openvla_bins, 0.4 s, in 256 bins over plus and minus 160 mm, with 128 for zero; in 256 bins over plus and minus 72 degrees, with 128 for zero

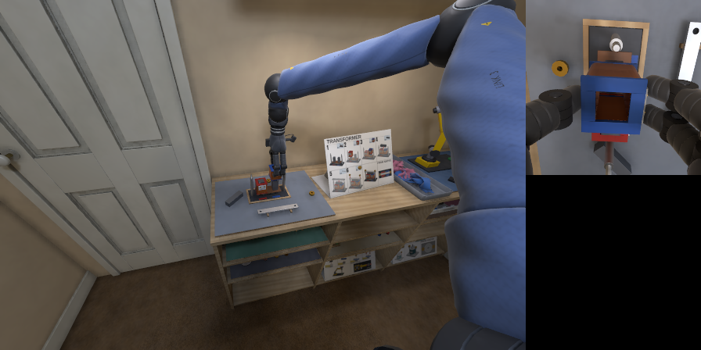R 61 -32 826, 1 80 60, 21 58 -79, 50, tips 0 -36 176, 15 36 178, -15 36 178. Camera 630, 0 -81 -59

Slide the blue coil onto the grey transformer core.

128 133 131 125 127 128 60 128 128 128 128 128 128 128 128 128
